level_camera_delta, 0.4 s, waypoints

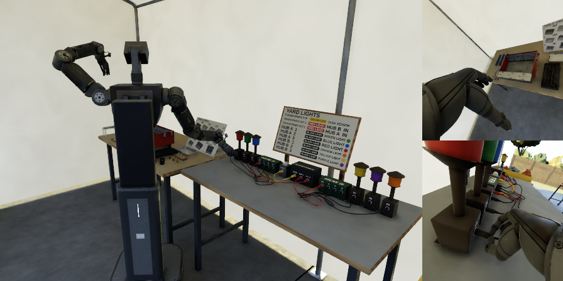R 167 711 2006, 41 89 19, 52 -6 -85, 0, tips 15 30 90, 17 45 92, 6 38 53, -9 35 47, -18 35 43. L -740 109 2046, 0 100 0, 4 0 -100, 81, tips 13 10 103, 18 -89 104, 3 -90 105, -11 -90 102, -24 -88 86. Base. Camera 1570, 0 28 96, 100 0 0

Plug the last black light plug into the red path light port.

R497502498500500500500t501508496i500491495m500500500r501499501l501499501 L500500500500500500500 B499500500
